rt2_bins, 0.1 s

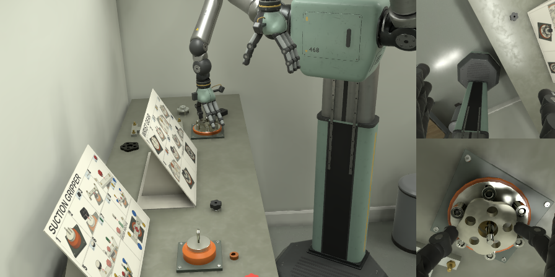R 111 -536 58, -3 1 -100, 39 92 0, 67, tips 0 -43 145, 23 88 141, 0 42 146, -23 89 140. L 482 -54 452, 0 0 -100, 0 -100 0, 126, tips 0 76 145, 23 -74 147, 0 -74 147, -23 -74 147. Base. Camera 1690 546 826, -75 -51 -41, -55 84 -5

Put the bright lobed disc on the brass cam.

0 128 128 126 123 130 129 150 128 128 128 128 128 128 128 128 128 128 128 128 128 128 128 128 128 128 0 128 128 128 128 128 128 128 128 128 128 128 128 128 128 128
